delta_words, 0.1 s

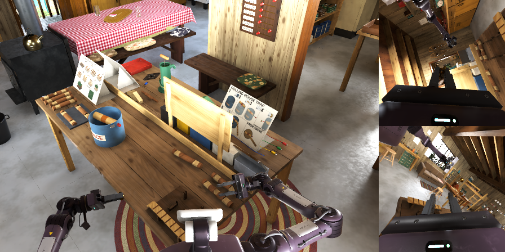R 131 1080 861, -97 0 -26, -18 -71 68, 32. L -294 969 746, 97 0 26, -11 90 42, 12. Base. Camera 1339, -1 63 78, 100 1 0

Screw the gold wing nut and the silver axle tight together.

R left 1 up 1 near 1 tipaway 0 L left 2 near 1 tipaway 0 close 12 B503524470
